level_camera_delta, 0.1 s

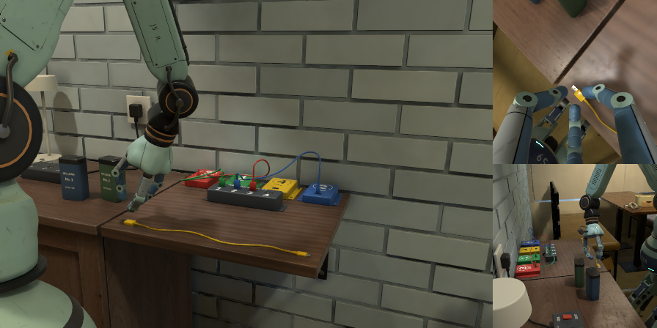R -236 307 840, -43 89 14, 88 45 -18, 25, tips 0 -20 147, 18 10 146, -18 10 147. Base. Camera 1159, 0 26 97, 100 -1 0

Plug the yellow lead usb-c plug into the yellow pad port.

R500503497498505501499t500500500i500500500m500500500
